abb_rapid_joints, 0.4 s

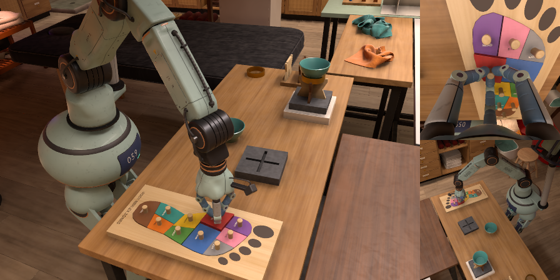R joints 28 36 98 5 41 97, 446 -248 894, -1 1 -100, -63 -77 0, 6, tips 0 -10 145, 10 7 145, -10 6 146. Torso joints 287. Base. Camera 661 -844 1570, -28 77 -58, 95 30 -7
MoveAbsJ [28.2,36.0,97.6,5.4,40.7,97.1], vmax, fine, tool0;
g_MoveTo 5.9;
Set_thumb [0.0,-9.8,145.4];
Set_index [9.8,6.7,145.3];
Set_middle [-9.5,5.9,145.7];
Set_torso [287.2];
Set_base [0.0,0.0,0.0];

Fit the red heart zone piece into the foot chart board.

MoveAbsJ [28.2,36.6,97.5,5.4,40.2,97.1], vmax, fine, tool0;
g_MoveTo 0.0;
Set_thumb [0.0,2.5,138.7];
Set_index [-8.5,-2.4,133.3];
Set_middle [10.9,-4.1,132.2];
